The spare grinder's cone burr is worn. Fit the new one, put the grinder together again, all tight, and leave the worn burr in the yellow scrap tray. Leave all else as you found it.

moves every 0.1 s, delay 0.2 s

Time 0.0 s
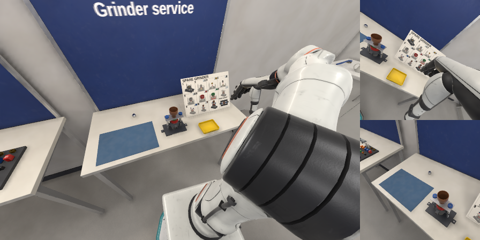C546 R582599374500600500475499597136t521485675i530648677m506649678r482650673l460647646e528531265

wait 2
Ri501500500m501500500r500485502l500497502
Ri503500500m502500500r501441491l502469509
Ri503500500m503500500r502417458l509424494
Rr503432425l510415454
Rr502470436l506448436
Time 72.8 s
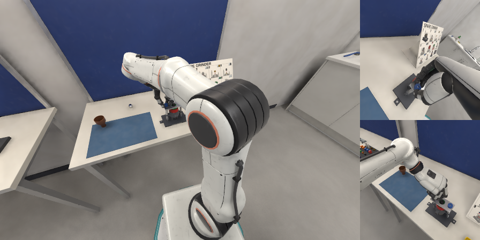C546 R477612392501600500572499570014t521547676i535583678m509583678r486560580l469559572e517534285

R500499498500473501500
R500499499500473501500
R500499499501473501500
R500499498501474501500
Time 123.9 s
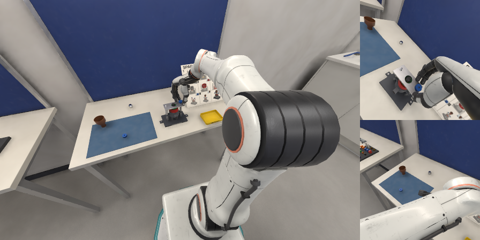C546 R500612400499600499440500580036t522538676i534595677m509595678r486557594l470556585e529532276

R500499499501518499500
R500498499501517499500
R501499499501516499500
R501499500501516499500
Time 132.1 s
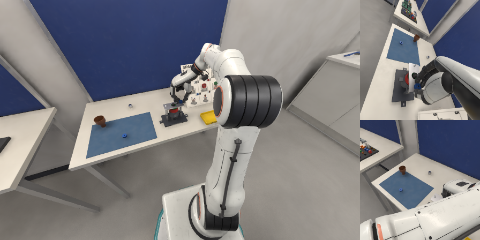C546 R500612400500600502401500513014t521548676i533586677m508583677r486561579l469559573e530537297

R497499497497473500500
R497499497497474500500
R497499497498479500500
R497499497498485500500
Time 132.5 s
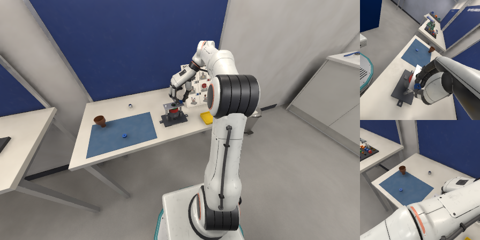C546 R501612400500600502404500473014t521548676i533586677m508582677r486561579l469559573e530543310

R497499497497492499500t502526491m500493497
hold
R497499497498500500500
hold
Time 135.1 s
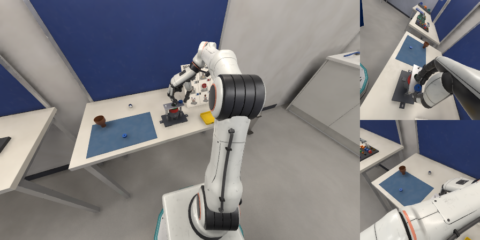C546 R500612400500600498400500490036t521538676i533595678m509595678r486557594l470555584e530540305

R500499499502527500500
R500498499502527500500
R500498499502527500500
R500498498502526500500
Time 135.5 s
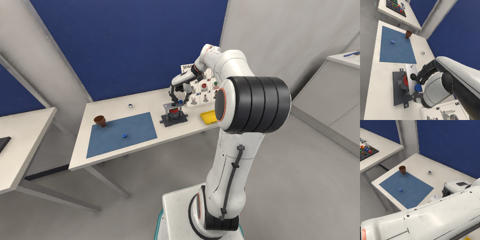C546 R500612400500600499407500536036t521538676i533595678m509595678r486557594l470555584e530535292

R500499498502525500500
R501499499501523500500
R501499499501522500500
R500499499501520499500
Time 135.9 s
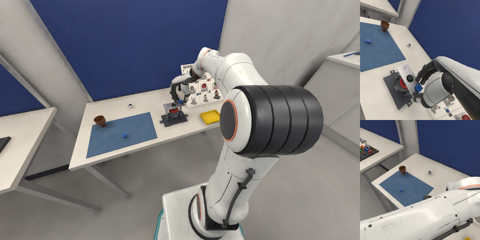C546 R499612400499600499427500569036t521538676i533595678m509595678r486557594l470555584e529533280

R500498499501519499500
R500498500501518499500
R500499499501518499500
R500499499501517499500
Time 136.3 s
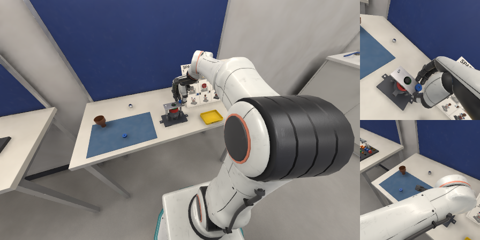C546 R499612400499600499449500586036t521538676i533595678m509595678r486557594l470555584e529532272

R500500499501516499500
R501499500501516500500
R500499500500516500500
R500499499500517499500
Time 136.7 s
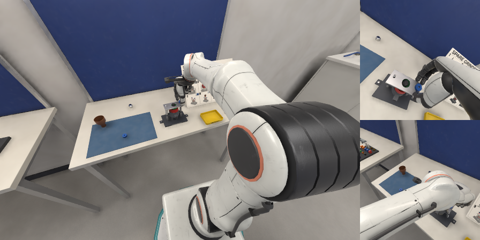C546 R499612400499600500474500597036t521538676i533595678m509595678r486557594l470555584e529532269

R501500500500517499500
R501499500500518499500
R501500500500521499500
R500500499500523499500
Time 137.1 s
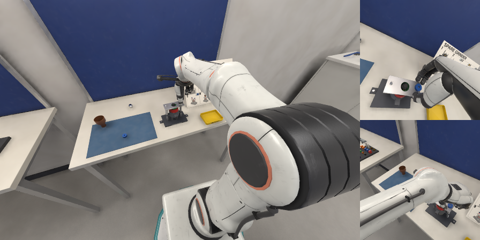C546 R499612400499600501502499600036t521538676i533595678m509595678r486557594l470555584e529532268

R500499500500525499500
R500499500500526499500
R500500499500526499500
R500500499499526499500
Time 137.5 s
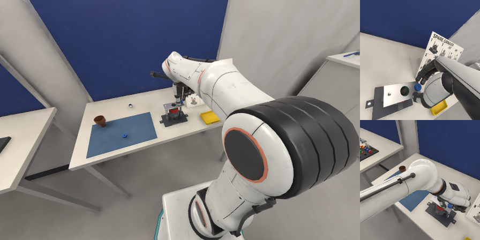C546 R500612401499600501536499593036t521538676i533595678m509595678r486557594l470555584e528532271

R499500500499527500500
R499501500499527500500
R499500499499527499500
R500500499498526499500
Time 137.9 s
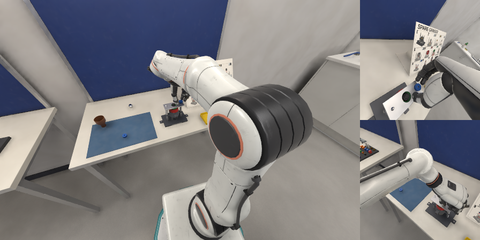C546 R500612401500600502570499571036t521538676i533595678m509595678r486557594l470555584e524533280

R500501499498526500500
R500501499499526500500
R500501499499527500500
R501501499498527500500
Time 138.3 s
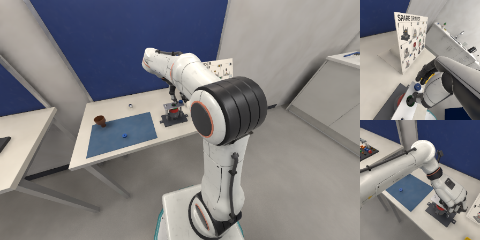C546 R500612401500600502592499538036t521538676i533595678m509595678r486557594l470555584e518536291

R501501499498527500500
R500501499499527500500
R500501499499526500500
R501500499498521501500
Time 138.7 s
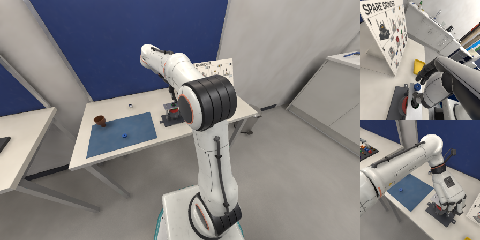C546 R500612401501600502600499498036t521538676i533595678m509595678r486557594l470555584e512541302

R501500499498515501500
R501500499499508501500
hold
hold
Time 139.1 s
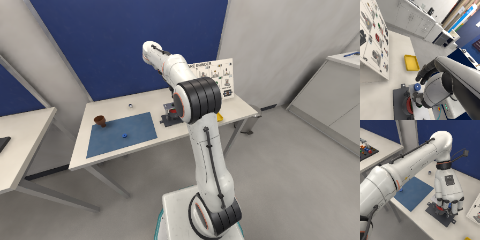C546 R499615402501600501595499469036t521538676i533595678m509595678r486557594l470555584e508549313

hold
hold
R500499499t500502500i500498500m500498500
Rt500504500i500495500m500495500
Rt500504500
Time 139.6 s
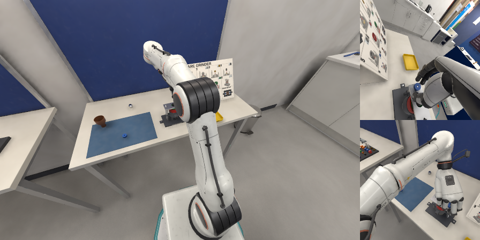C546 R500612400501600500594499465036t521538676i533595678m509595678r486557594l470555584e509547313

Rt500504500i500495500m500495500
Rt500504500i500495500m500495500
Ri500495500m500495500
Rt500504500i500500499m500495500
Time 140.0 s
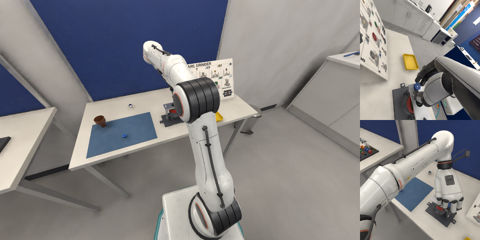C546 R500612400501600500594499465025t521543676i533589678m509589678r486557594l470555584e509547313

Rt500504500i500501499m500495500
Rt500504500i500501500m501500500
Rt501508498i499494499m500496498r500500498l500500499
Rt501515495i499490498m499492496r500500496l501500496
Rm499491496r500500496l501501496
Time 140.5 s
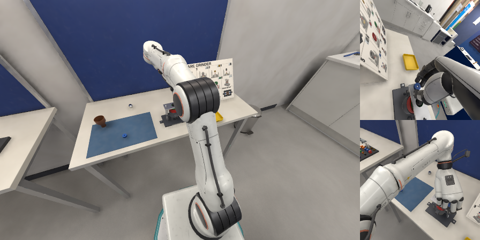C546 R500612400501600500594499465019t521546677i534589678m509585679r486557594l470555584e509547313

R501500499500499500500t501516495i499491498m499491496r500500496l501501496
R501499499500495500500i498491497r500500496l501501496
R500499499500489500500t502518494i498490497m500491496r500500496
R500499499500481500500r500501496l500501497
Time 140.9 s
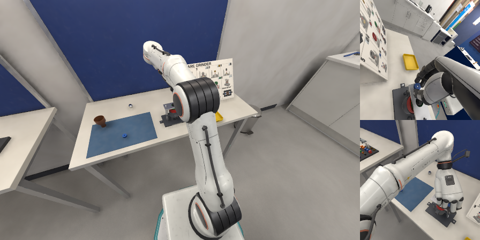C546 R500612400501600500594499465016t521548676i534586678m508583677r486557589l470556580e509547312

R500499499500475500500t502519494i498489497m500490496r500501496l500501497
R500499499501473500500t502522493i498488496m499489495r500501496l500501497
R500499500501473501500t502524492i498486496m499487495r499501497l500501497
R500499500501473501500r499501497
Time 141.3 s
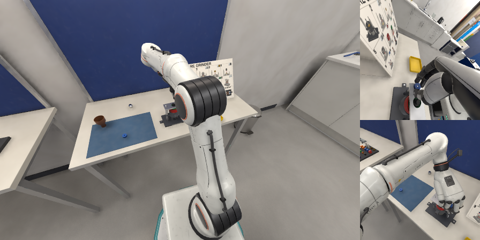C546 R500612400501600500600499491015t521548676i534587678m509583677r486558584l470558576e511543305

R500499500501474500500r499502498l500501498
R500499500501473500500t505524491i497487495l500501499
R500500500501473500500
R499500500501473501500r500502499
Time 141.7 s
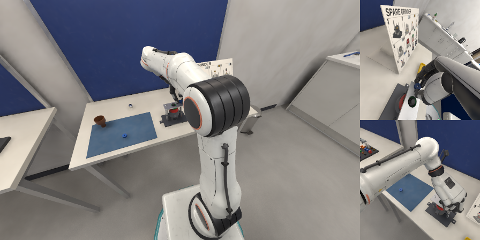C546 R500612401501600500595499531014t520549676i535585678m508583678r486559580l469559573e516537294

R499499500501473501500
R499499501501473501500
R499499501501474501500
R499499501501473501500
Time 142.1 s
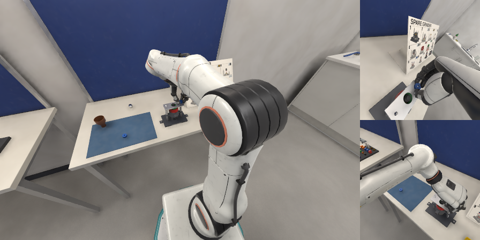C546 R500612400501600500578499563014t520549675i534586678m508583678r486561579l469560572e522533282

R499499501501473501500
R498499500501474501500
R498499500500475501500
R498499500500476501500
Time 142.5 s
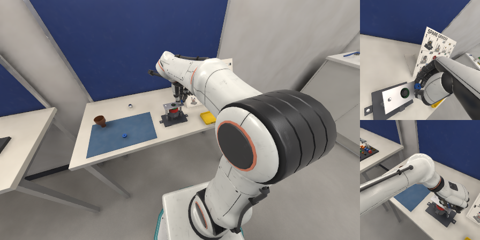C546 R500612400501600500542499591014t519549676i534585677m508582678r486561579l469560572e527532273

R498499500501478501500t507524492
R498499500501480501500
R497500500500481501500
R497500500500483501500
